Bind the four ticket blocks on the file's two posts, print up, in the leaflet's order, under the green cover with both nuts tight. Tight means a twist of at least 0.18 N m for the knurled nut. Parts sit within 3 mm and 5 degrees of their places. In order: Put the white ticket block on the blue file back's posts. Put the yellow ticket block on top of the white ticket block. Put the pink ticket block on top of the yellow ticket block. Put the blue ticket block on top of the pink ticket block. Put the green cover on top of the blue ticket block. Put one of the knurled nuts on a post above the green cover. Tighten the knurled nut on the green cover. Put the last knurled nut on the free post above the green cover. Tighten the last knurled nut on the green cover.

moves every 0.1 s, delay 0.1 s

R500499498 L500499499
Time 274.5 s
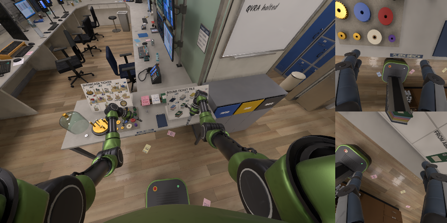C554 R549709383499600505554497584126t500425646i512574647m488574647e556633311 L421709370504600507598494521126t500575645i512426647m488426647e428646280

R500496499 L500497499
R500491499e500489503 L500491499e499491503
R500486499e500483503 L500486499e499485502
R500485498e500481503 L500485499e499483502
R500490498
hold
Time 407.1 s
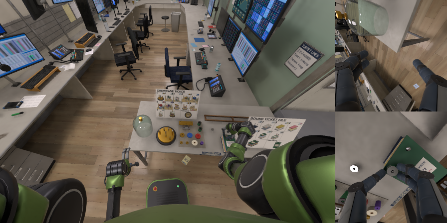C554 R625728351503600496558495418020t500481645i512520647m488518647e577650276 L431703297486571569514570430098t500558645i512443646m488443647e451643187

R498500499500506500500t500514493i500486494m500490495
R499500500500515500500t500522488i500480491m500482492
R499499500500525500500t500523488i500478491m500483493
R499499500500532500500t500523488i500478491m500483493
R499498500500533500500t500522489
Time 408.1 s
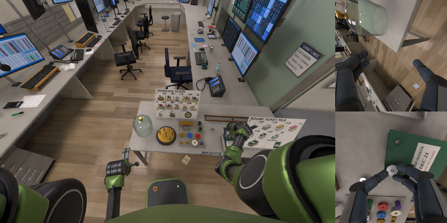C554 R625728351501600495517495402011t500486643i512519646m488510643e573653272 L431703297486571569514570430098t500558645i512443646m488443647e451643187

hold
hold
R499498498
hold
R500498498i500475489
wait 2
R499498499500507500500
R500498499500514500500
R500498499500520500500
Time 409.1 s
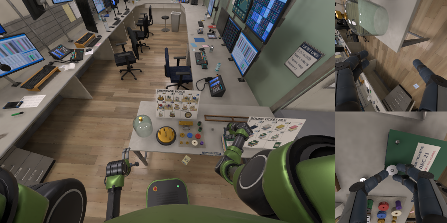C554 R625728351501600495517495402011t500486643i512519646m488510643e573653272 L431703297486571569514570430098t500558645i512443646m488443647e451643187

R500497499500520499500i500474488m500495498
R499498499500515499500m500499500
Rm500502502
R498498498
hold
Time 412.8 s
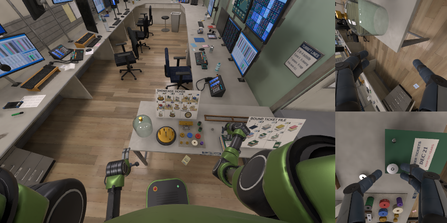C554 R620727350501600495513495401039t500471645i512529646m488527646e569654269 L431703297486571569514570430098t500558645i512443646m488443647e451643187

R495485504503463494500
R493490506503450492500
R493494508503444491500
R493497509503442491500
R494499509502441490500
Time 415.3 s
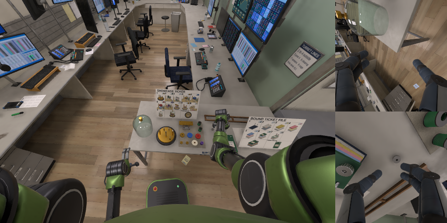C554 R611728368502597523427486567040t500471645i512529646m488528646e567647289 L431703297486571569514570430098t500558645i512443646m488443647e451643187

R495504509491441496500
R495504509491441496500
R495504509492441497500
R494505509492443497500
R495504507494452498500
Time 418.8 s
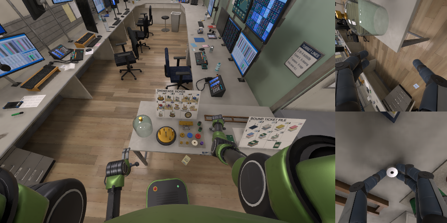C554 R607743374496600497421495439018t500482646i512518647m488517647e569644294 L431703297486571569514570430098t500558645i512443646m488443647e451643186

R500491499t500512494i500491496m500491496
R500483499504501498500t500515493i500488496m500489496
R499476498512499495500m500489496
R499471497519498493500t500513495i500488496m500488496
R499466496513498495500
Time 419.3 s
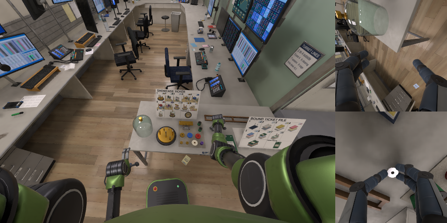C554 R607739374499600501420500440015t500485644i512518646m488517646e567647288 L431703297486571569514570430098t500558645i512443646m488443647e451643186

R500462497502498499500
R500466500490498503500
R500476500484498506500
R500486501486499506500
hold
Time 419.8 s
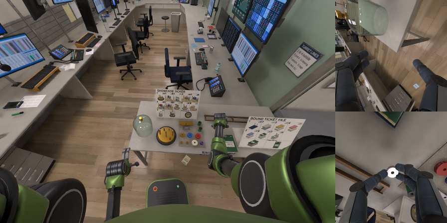C554 R607727374501600507422505438015t500485644i512517646m488517646e565651282 L431703298486571569514570430098t500558645i512443646m488443647e452643187

hold
hold
hold
hold
R500502499 L499502499
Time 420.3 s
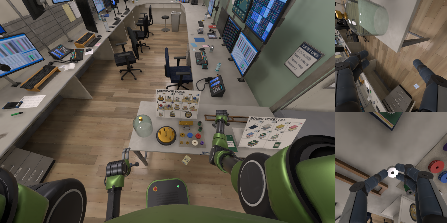C554 R607724374496600497422495438015t500484644i512517646m488517646e566649285 L431703297486571569514570430098t500558645i512443646m488443647e451643186

R500508500e500509500 L500509500e500509501
R500516500e500517500 L500517500e500517500
R499521499e499524499 L500522499e500524500
R499519499e499522499 L499519498e500521500
hold
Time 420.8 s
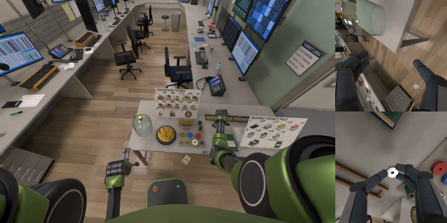C554 R607725374496600497422495438015t500484644i512517646m488517646e566649285 L431704297486571569514570430098t500558645i512443646m488443647e451643187

L499505499
hold
hold
hold
hold
R507495494506500497500
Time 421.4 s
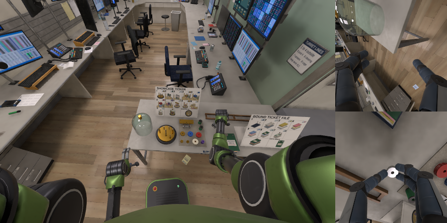C554 R607725374496600497422495438015t500484644i512517646m488517646e566649285 L431704297486571569514570430098t500558645i512443646m488443647e452643187

R515490488512499493500
R526484479518499490500
R534478473520499489500t500512496
R540475469515500492500
R543475467505501496500
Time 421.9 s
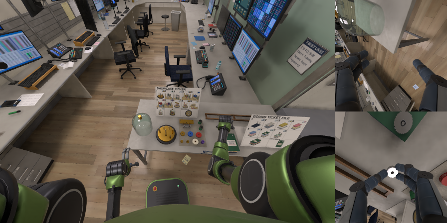C554 R616720368506599516423515438015t500484644i512517646m488516646e563654273 L431704297486571569514570430098t500558645i512443646m488443647e452643187

R543483468493501503500
R540492469484501508500 L500500500
R531499475482500510500
R521503480484500509500
R511502487
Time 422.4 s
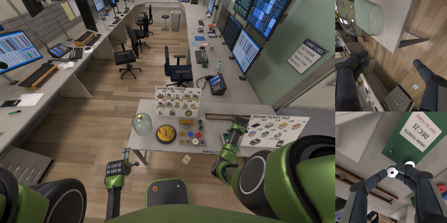C554 R632715356500600504422503437015t500484645i512517646m488516646e568654271 L431704297486571569514570430098t500558645i512443646m488443647e451643187

R504501492495500503500
R500499497
hold
hold
hold
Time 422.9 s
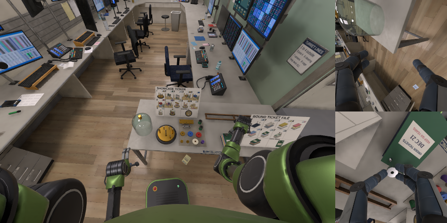C554 R634716354496600497422496437015t500484645i512517646m488516646e571652275 L431704297486571569514570430098t500558645i512443646m488443647e451643187

hold
hold
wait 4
R504499493
R508500488
R510501486
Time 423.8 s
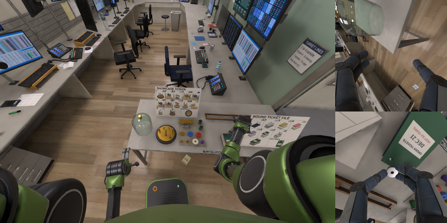C554 R634716354497600497422496437015t500484645i512517646m488516646e571652274 L431704297486571569514570430098t500558645i512443646m488443647e451643187

R509502487
hold
hold
R500499498
hold
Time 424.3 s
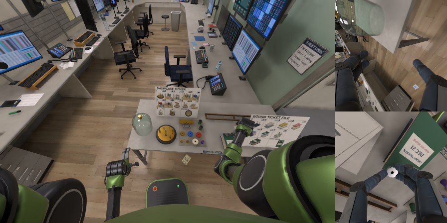C554 R637717349496600497422496437015t500484645i512517646m488516646e572653273 L431704297486571569514570430098t500558645i512443646m488443647e451643187

hold
R500500499
R500501499
R500503499
R499504499
R499503499
hold
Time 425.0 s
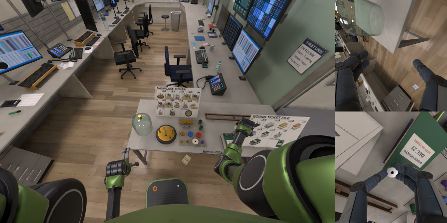C554 R637717349497600497422496437015t500484645i512517646m488516646e572653273 L431704297486571569514570430098t500558645i512443646m488443647e451643187

R499502499
hold
hold
R497497502
R494492505
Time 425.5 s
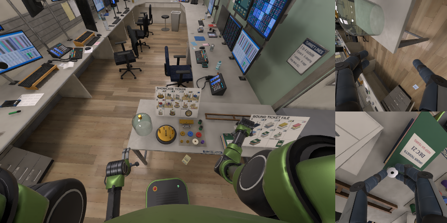C554 R637718350497600497422496437015t500484645i512517646m488516646e572653273 L431704298486571569514570430098t500558645i512443646m488443647e451643187

R491492510
R489493512
R491497509
R494498505
hold
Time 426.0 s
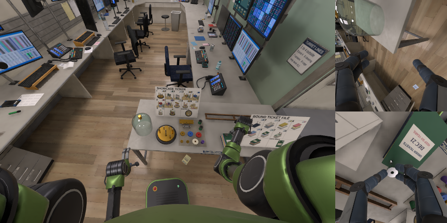C554 R634716353497600497422496437015t500484645i512517646m488516646e571652274 L431704297486571569514570430098t500558645i512443646m488443647e451643187

hold
hold
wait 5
R503500494
R507500489
R509501486500501500500
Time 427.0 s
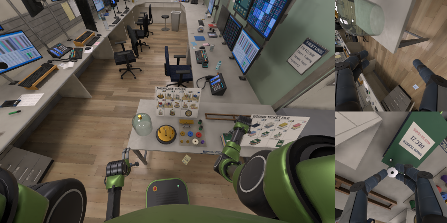C554 R634716353497600497422496437015t500484645i512517646m488516646e571652274 L431704297486571569514570430098t500558645i512443646m488443647e451643187

R508502488
R505502492
hold
R500499498
hold
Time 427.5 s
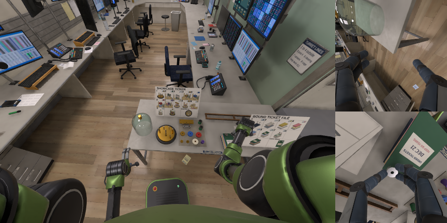C554 R637717350496600497422495438015t500484645i512517646m488516646e572653273 L431704297486571569514570430098t500558645i512443646m488443647e451643187

hold
hold
R499500499
R500501499
R500503499
R500504499
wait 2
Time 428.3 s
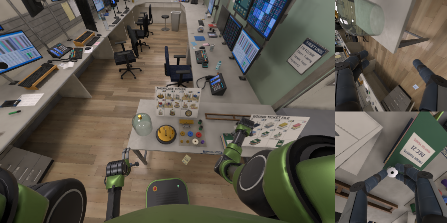C554 R637718350496600497422495438015t500484645i512517646m488516646e572653273 L431704297486571569514570430098t500558645i512443646m488443647e451643187

hold
hold
R499501498t500515494i500486494m500486494
R499503498500501500500t500521491i500481492m500481492
R499504498500502500500t500522490
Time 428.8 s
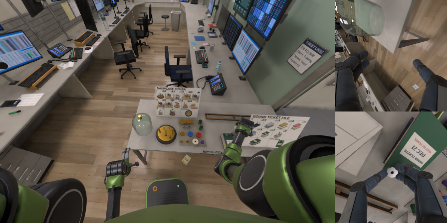C554 R637718350496600497422495438015t500484645i512517646m488516646e572653273 L431704297486571569514570430098t500558645i512443646m488443647e451643187

R499504498500505500500i500481492m500481492
R500502498500516500500
R500501498500530500500
R499500497500546500500
R499500497500558500500
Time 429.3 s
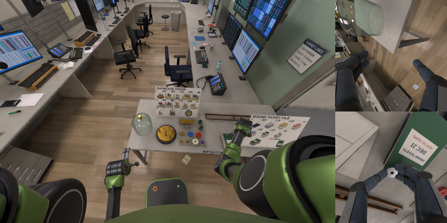C554 R637720349496600498416495446014t500484645i512516645m488515645e572652274 L431704297486571569514570430098t500558645i512443646m488443647e451643187

R499500497500566500500
R499500497499569500500
R499500497499570500500
R498500497499570500500
R498500497499569500500
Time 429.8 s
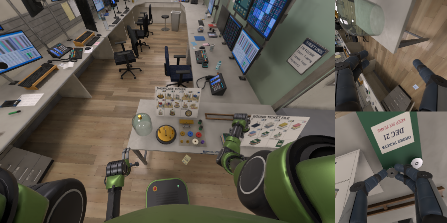C554 R637720349495600503407495536014t500484645i512515645m488515645e576648283 L431704297486571569514570430098t500558645i512443646m488443647e451643187

R498500497499569500500
R498500498499569500500
R497500498499570501500
R497500498499570501500
R497500499500570502500
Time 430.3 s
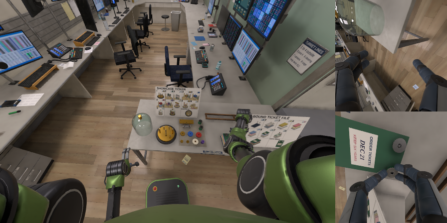C554 R637720349500600505478495597014t500484645i512515645m488515645e585638295 L431704297486571569514570430098t500558645i512443646m488443647e452643187

R497500499500569501500
R497500499501569501500
R498500500501569501500
R498500500501570501500
R498500500501570502500
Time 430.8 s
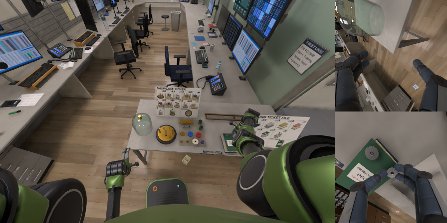C554 R636720349504600503561495579014t500484645i512515645m488515645e594632298 L431704297486571569514570430098t500558645i512443646m488443647e451643187

R499500500501570501500
R499500501502570501500
R499500501502570500500
R500501501502570500500
R500500500502567501500
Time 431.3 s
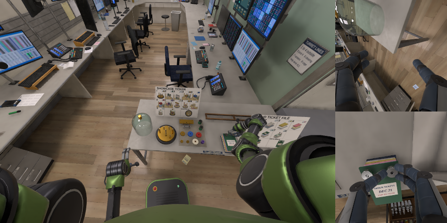C554 R636720349506600498600494493014t500484645i512515645m488515645e592639288 L431704297486571569514570430098t500558645i512443646m488443647e451643187

R500500500502548501500
R500500500502527500500
hold
R499500499
hold
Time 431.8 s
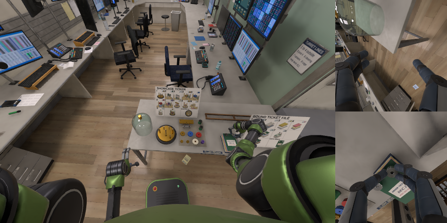C554 R636720349503600496570495429014t500484645i512515645m488515645e586646280 L431704297486571569514570430098t500558645i512443646m488443647e451643187

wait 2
Rt500512496i500491497m500490497
R499499499501498500500t500500501i500499500m500499500
R499498499501486500500t500498500i500501500m500501500
R499498499500471500500t500497500i500502500m500503500
R499498499500454500500t500497499i500503500m500504500
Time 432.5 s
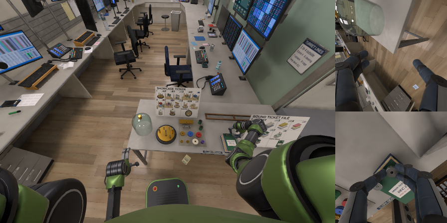C554 R636720349503600497572495431017t500482646i512517646m488516646e586646280 L431704297486571569514570430098t500558645i512443646m488443647e451643187

R499497499500442500500t500492500i500508500m500509500
R499497499501434500500t500490500i500511500m500509500
R499497499500431500500t500493500i500508500
R499498498500430500500t500497500i500504500
R499498498499431501500
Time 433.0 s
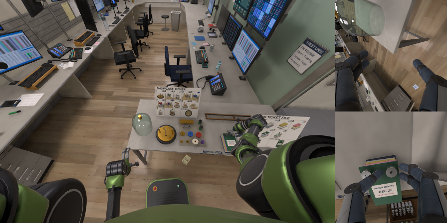C554 R636720349505600501600495502037t500472645i512527646m488525646e593638290 L431704297486571569513570430098t500558645i512443646m488443647e451643187

R499498498499431501500m500501500
R499498498499431500500
R499498498500430500500
R500498498500430500500
R500498499499430500500
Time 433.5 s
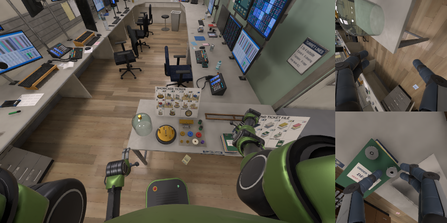C554 R636720348502600505553495584038t500472645i512528646m488527646e593632298 L431704297486571569514570430098t500558645i512443646m488443647e451643186

R500498499499430499500
R500499499500430499500
R500499499500430499500
R500499499500430499500
R500499500500430499500
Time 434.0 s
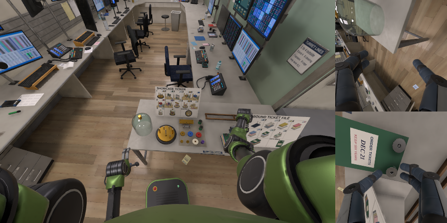C554 R637719349497600505458495591038t500472645i512528646m488527646e583640293 L431704297486571569514570430098t500558645i512443646m488443647e451643186

R500499500500431499500
R500499500501431499500
R500499500501430499500
R499499500501430499500
R499499500501431499500
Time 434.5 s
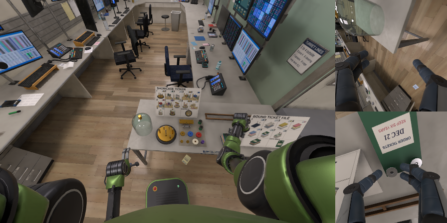C554 R637719349494600500401494515038t500472645i512528646m488527646e575649281 L431704297486571569514570430098t500558645i512443646m488443647e451643187

R499498500502435499500
R500498501502453499500
R501498501502473499500
R500499500
hold
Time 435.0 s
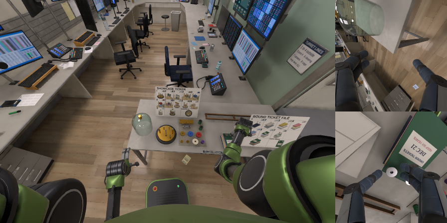C554 R637719350497600497419495442038t500472645i512528646m488527646e572652273 L431704298486571569514570430098t500558645i512443646m488443647e451643187

hold
hold
R500500499500501501500t500507500i500493500m500494500
R500500498500502501500t500511500i500489500m500489500
R500500499500503501500t500511500i500489500
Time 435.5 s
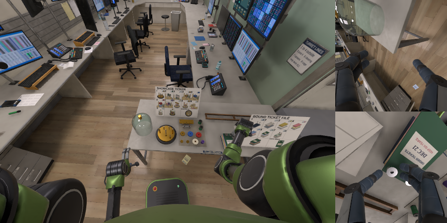C554 R637719350497600497422496438036t500473645i512527646m488526646e572653273 L431704297486571569514570430098t500558645i512443646m488443647e451643187

R499499498500505500500t500510500i500489500m500489500
R499499499500516500500t500505498i500497499m500497499
R499499498500529500500t500512495i500492497m500492497
R499500498500546500500t500520490i500487494m500486494
R499500498500558500500t500520490i500486494m500486494
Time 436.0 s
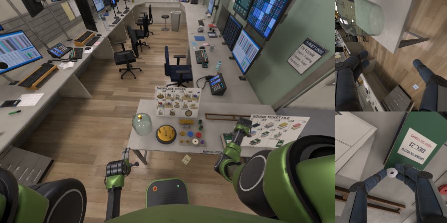C554 R637720349495600498410495456016t500483645i512516646m488517646e572652274 L431704297486571569514570430098t500558645i512443646m488443647e451643187

R499499498500566500500t500521489i500485494m500485494
R499499498499569499500t500522489i500485493m500484493
R498499498499570499500
R498498498499570500500t500521490
R498498498499570500500
